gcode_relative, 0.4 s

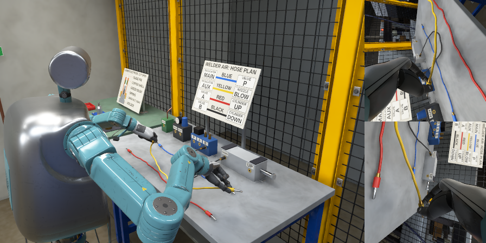R 486 -367 972, 44 -55 -70, 78 62 0, 2, tips 16 34 124, 16 58 126, 6 45 63. L 479 162 971, 60 37 -71, -52 86 0, 1, tips 15 -36 124, 15 -60 126, 7 -45 62. Base. Camera -136 -999 1534, 53 78 -34, 82 -57 -2

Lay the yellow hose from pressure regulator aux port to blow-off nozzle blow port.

T1 G91 G1 X0.0 Y0.0 Z0.0 A0.0 B0.0 C0.0 S0.0
T2 G91 G1 X0.5 Y-0.3 Z0.3 A0.0 B0.0 C0.0 S0.4
M100 (base) 5.3 24.8 0.0
